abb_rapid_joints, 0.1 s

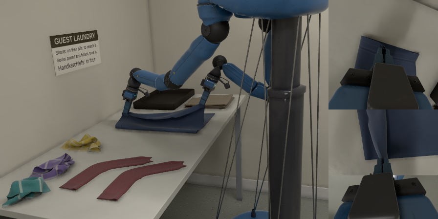R joints -36 -8 139 4 -105 12, 349 0 138, 30 31 -90, 46 -87 -14, 7. L joints -5 44 52 -14 -80 36, 744 211 83, 30 21 -93, 51 -86 -3, 9. Torso joints 682. Base. Camera -812 1352 601, 71 -65 -27, -69 -72 -8
T_ROB_R: MoveAbsJ [-36.5,-8.4,138.7,4.0,-105.0,12.2], vmax, fine, tool0;
T_ROB_R: g_MoveTo 7.2;
T_ROB_L: MoveAbsJ [-4.9,44.2,52.1,-14.0,-79.7,35.8], vmax, fine, tool0;
T_ROB_L: g_MoveTo 9.0;
Set_torso [682.4];
Set_base [0.0,0.0,0.0];

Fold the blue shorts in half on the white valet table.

T_ROB_R: MoveAbsJ [-36.7,-8.3,138.7,3.8,-105.1,12.3], vmax, fine, tool0;
T_ROB_R: g_MoveTo 7.5;
T_ROB_L: MoveAbsJ [-4.8,44.1,52.3,-13.9,-79.7,35.7], vmax, fine, tool0;
T_ROB_L: g_MoveTo 4.7;
Set_base [23.8,-49.7,2.4];
